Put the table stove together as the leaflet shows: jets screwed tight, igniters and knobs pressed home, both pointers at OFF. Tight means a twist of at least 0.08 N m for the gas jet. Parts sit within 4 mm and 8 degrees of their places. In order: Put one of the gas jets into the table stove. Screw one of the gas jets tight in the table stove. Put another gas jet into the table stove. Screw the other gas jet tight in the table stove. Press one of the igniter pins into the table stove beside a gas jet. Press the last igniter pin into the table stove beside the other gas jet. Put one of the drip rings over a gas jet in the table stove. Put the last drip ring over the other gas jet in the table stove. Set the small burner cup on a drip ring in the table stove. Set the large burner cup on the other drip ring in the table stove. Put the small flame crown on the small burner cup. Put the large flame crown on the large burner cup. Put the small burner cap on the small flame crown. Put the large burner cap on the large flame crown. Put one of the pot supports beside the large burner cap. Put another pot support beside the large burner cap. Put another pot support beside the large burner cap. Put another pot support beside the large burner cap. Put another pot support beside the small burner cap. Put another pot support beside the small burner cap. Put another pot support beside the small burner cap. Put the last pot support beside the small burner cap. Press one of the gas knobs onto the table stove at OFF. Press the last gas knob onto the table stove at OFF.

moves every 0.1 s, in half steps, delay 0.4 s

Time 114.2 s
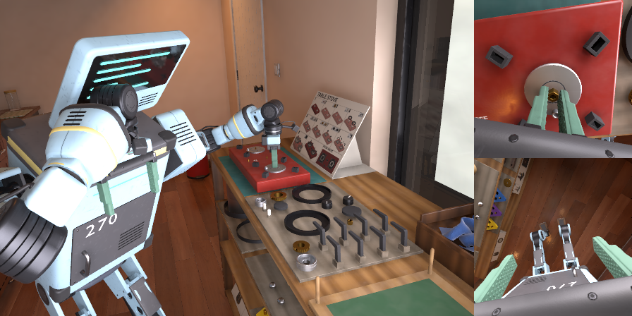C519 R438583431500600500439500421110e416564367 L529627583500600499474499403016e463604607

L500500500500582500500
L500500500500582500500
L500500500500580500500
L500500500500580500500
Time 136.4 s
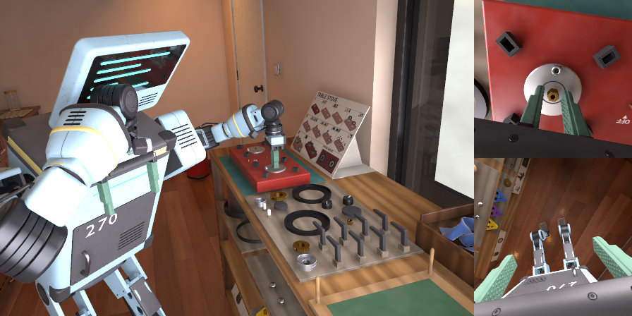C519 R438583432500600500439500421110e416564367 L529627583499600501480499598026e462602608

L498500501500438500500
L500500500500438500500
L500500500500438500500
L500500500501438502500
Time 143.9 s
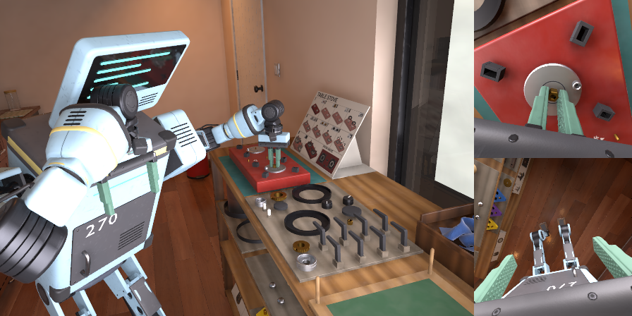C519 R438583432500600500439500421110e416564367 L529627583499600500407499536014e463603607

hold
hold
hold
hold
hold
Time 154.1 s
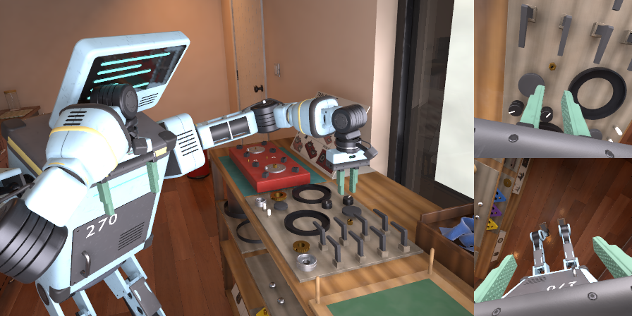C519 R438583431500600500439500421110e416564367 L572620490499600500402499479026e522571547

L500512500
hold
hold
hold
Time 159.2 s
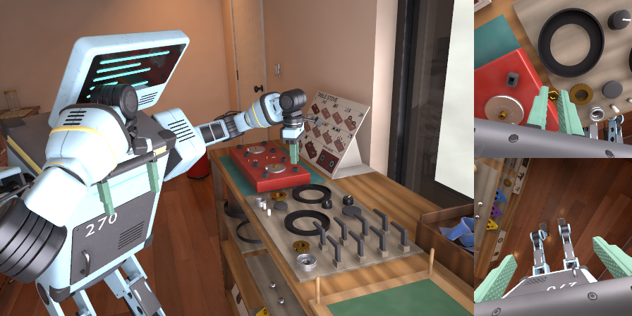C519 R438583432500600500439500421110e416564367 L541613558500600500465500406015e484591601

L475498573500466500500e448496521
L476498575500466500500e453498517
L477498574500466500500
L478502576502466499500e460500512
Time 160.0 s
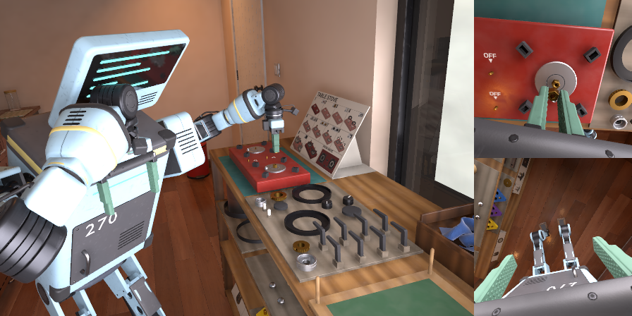C519 R438583432500600500439500421110e416564367 L529612590500600499515499401015e461591610

L479502573501466502500
L480500575502466499500
L479500578502466499500
L477502578500468500500e482492502
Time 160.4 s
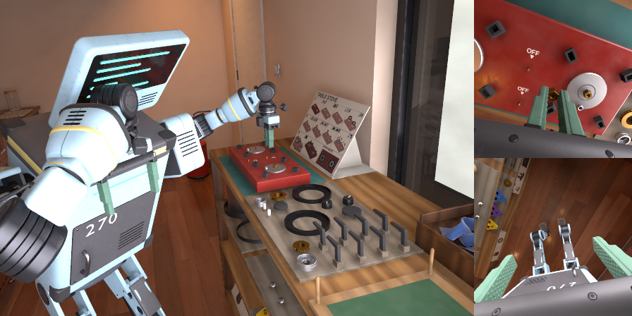C519 R438583432500600500439500421110e416564367 L525613606501600499539499408015e454590611

L474502577500468500500
L474500575502466499500
L477504572502466499500
L479514567500470500500
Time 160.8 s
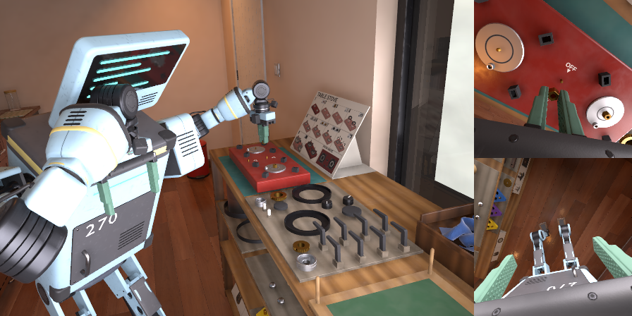C519 R438583431500600500439500421110e416564367 L520613623500600499561499421015e450590612

L488528549500480500500
L495540527503488501500
L498536511
L499524503
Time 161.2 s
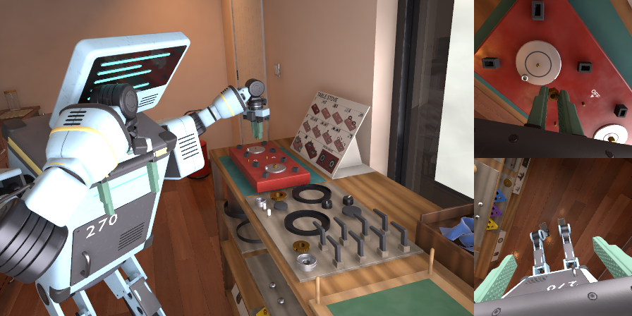C519 R438583431500600500439500421110e416564367 L515614638501600499579499438015e449589612

L500510500
hold
hold
L502500499
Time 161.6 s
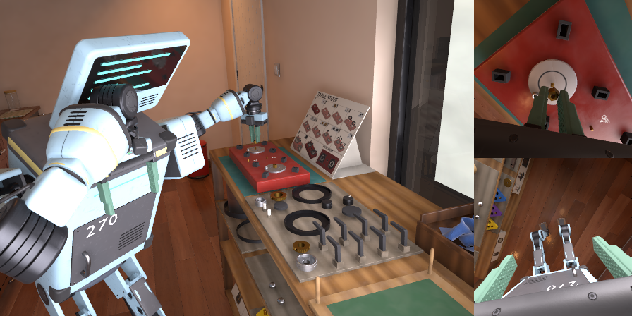C519 R438583432500600500439500421110e416564367 L513621644500600500583500445015e448591612

L500504500
L500510500
L500512500
L500510500
L500506500
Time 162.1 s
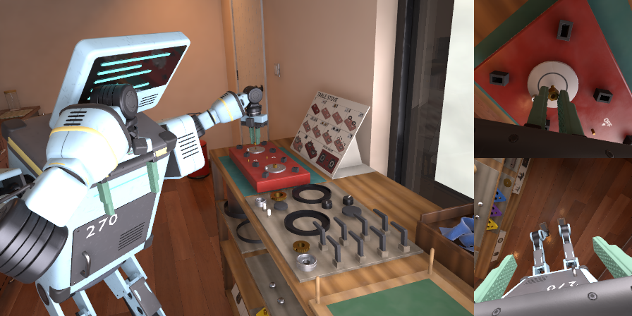C519 R438583431500600500439500421110e416564367 L514622644500600500583500444015e448591612

L500504500
L500504500
hold
L500502500
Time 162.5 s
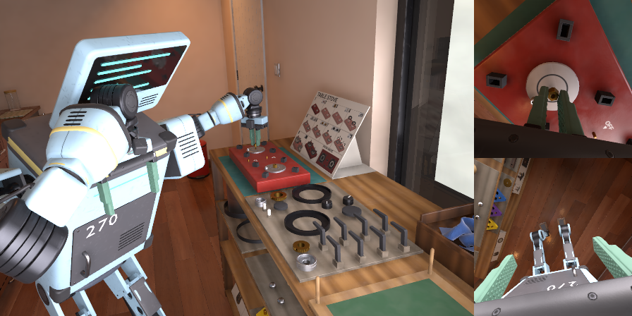C519 R438583432500600500439500421110e416564367 L514624644500600500583500444015e447592612

L500502500
L499504498
hold
L500504500
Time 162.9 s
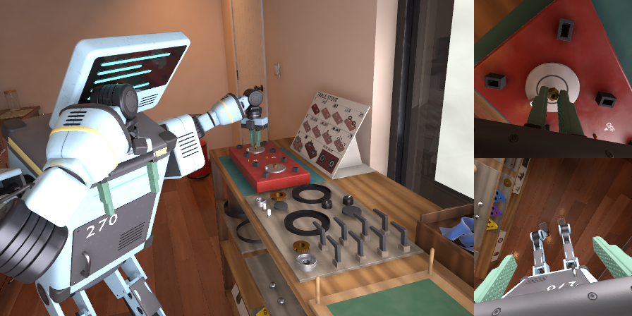C519 R438583432500600500439500421110e416564367 L514625644500600500583500444015e447592612

L501506502
L500500500
hold
hold
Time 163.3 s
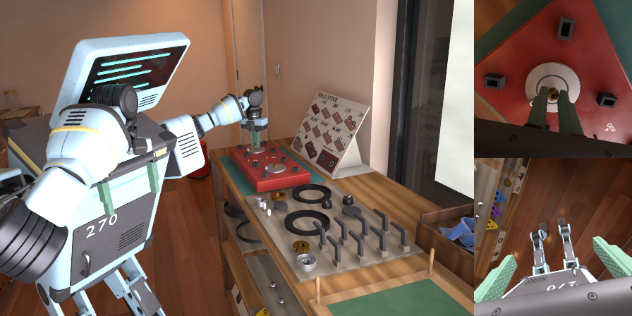C519 R438583431500600500439500421110e416564367 L513625644500600500583500444015e447593612

hold
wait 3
L501502502
hold
L500504500
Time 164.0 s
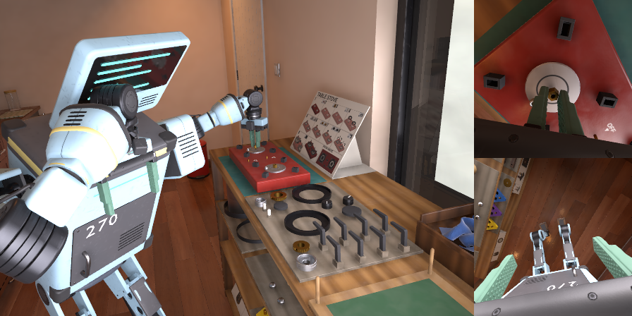C519 R438583431500600500439500421110e416564367 L513625644500600500583500444015e447593612

L500504500
L502504499499500498500
L502504499499502498500
L502504499500516500500
L502504499500536500500
L502504499500556500500
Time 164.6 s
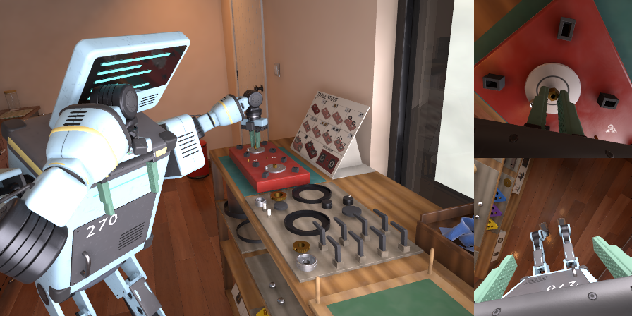C519 R438583432500600500439500421110e416564367 L513626644500600500583500444015e447593612

L502504499500572500500
L502504499498580501500
L502504499498582501500
L502504499500582500500
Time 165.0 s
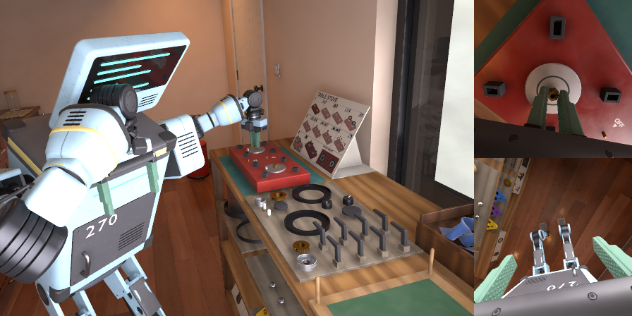C519 R438583431500600500439500421110e416564367 L513626644500600500572500431015e447593612

L502504499499582498500
L502504499499582498500
L502504499500582500500
L502504499500582500500
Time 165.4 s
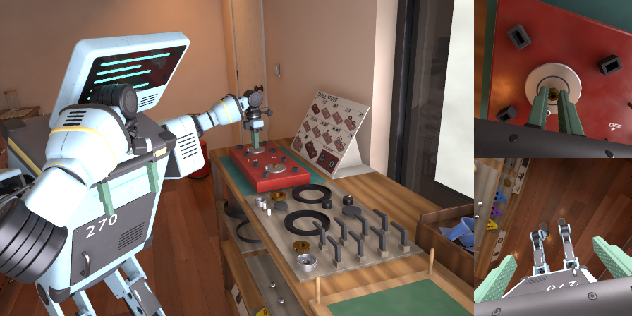C519 R438583431500600500439500421110e416564367 L513626644500600500515500401015e446591612

L502504499500582500500
L502504499500582500500
L502504499500582500500
L502504499500582500500
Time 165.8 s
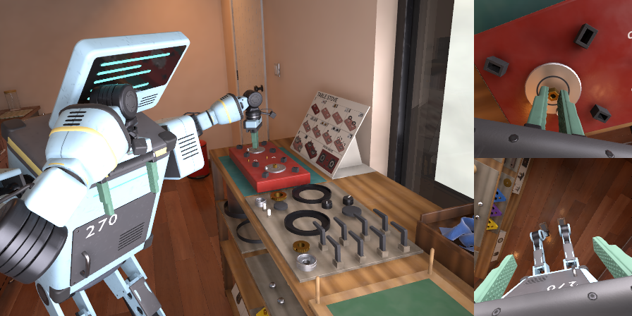C519 R438583431500600500439500421110e416564367 L513626644500600500457500410015e446590612

L502504499500582500500
L502504499500582500500
L502502499500582500500
L502504499500582500500
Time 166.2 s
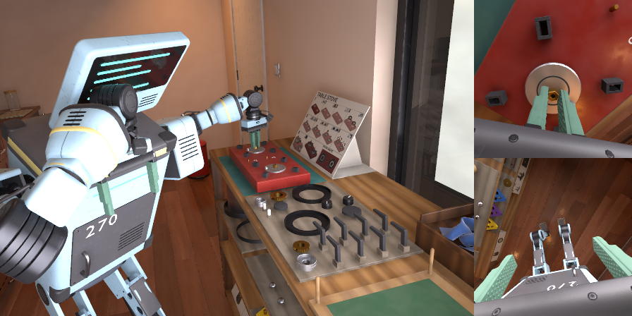C519 R438583431500600500439500421110e416564367 L514626644500600500413500450015e445589612

L502504499500582500500
L502504499500582500500
L502504499500580500500
L502504499500566500500
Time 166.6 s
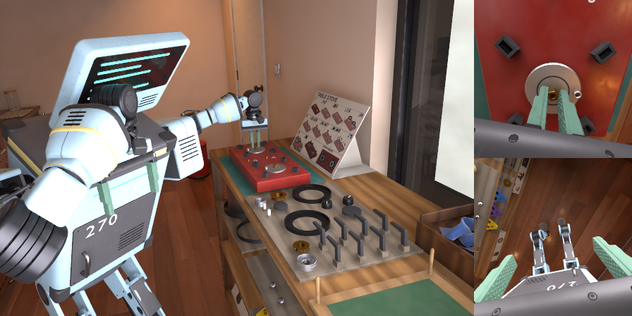C519 R438583431500600500439500421110e416564367 L514626644500600500400500508015e445588613

L502504499500548500500
L502502499500526500500
hold
hold
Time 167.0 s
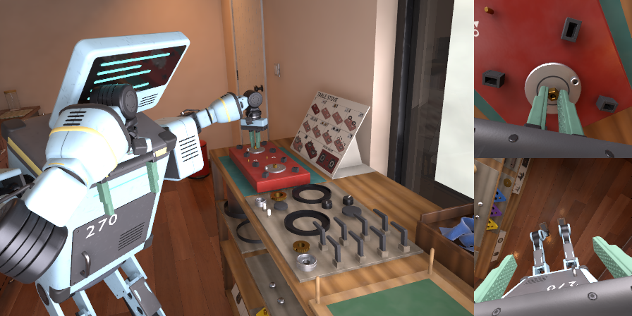C519 R438583431500600500439500421110e416564367 L514626644500600500419500559015e445587613

L501504497500500500514
L499504498500500500510
hold
L498500501500496500500
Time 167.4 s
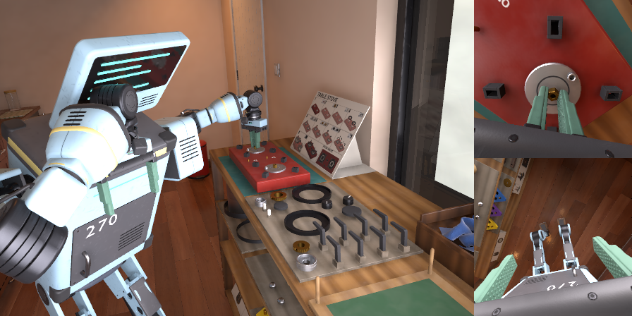C519 R438583431500600500439500421110e416564367 L514626644500600500427500568015e445587613

L500500500500478500500
L500500500500454500500
L500500500500426500500
L501500502500404500500
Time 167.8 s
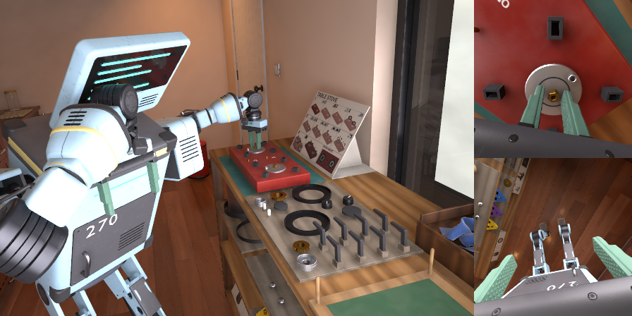C519 R438583431500600500439500421110e416564367 L514627644500600500426500567025e445587613

L500500500500394500500
L500500500500392500500
L500500500500392500500e502504499
L502500499500392500500
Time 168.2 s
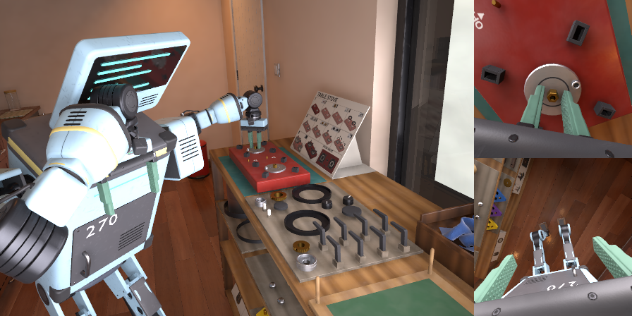C519 R438583432500600500439500421110e416564367 L514627644500600500403500523025e445588613

L500498500500392500500
L500498500500392500500
L500502500500392500500
L500502500500392500500
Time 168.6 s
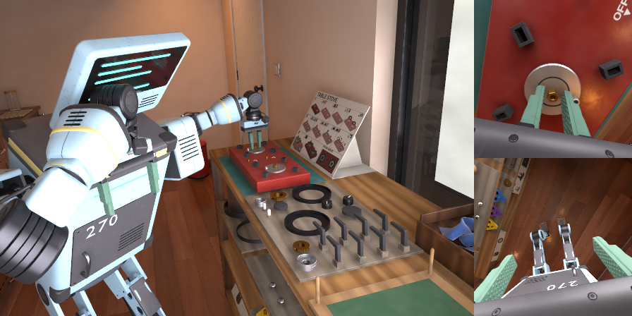C519 R438583431500600500439500421110e417565367 L514627644500600500416500446025e445590612

L500500500500394500500
L500500500500396500500e504506501
L500500500498414501500
L500500500500438500500
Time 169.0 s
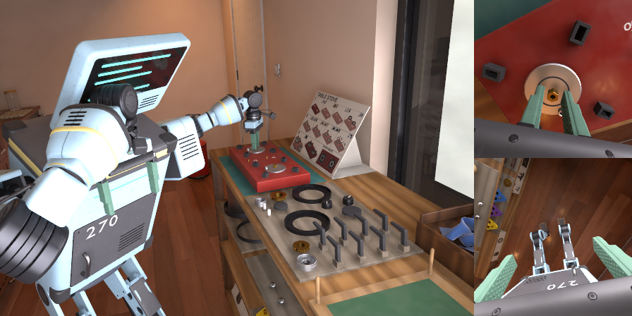C519 R438583431500600500439500421110e417564367 L513627644500600500480500402025e446593612

L500500500500466500500
hold
hold
hold
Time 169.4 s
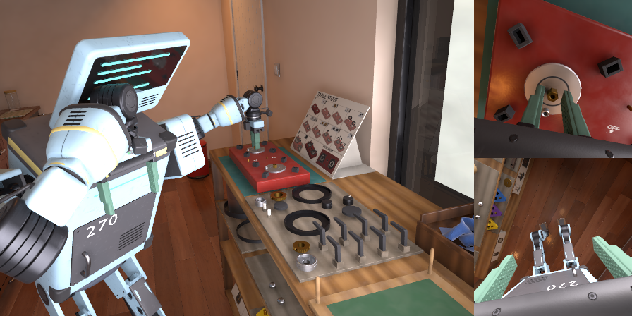C519 R438583432500600500439500421110e416564367 L513626644500600499538499407025e447594612

L500502500500500500495
hold
L500500500500500500495
L500500500500502500495
hold
